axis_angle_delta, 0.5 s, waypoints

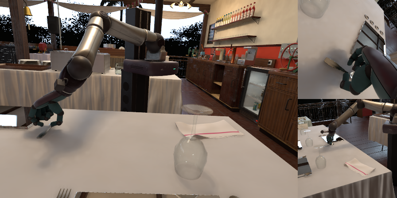R 160 -644 9, 0 0 -100, -66 -75 0, 11, tips 17 28 106, 18 65 108, 6 43 74, -10 40 66, -22 39 60. Camera 773 -811 285, -65 71 -27, 73 68 6

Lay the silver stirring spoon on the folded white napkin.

position: 0.1 0.1 -1.2; rotation: 0.03 -0.08 1.00 0.3; gripper: 1.1; thumb: 0.0 0.0 -0.1; index: 0.0 0.0 0.0; middle: 0.0 0.0 0.0; ring: 0.0 0.0 0.1; little: 0.0 0.0 0.0
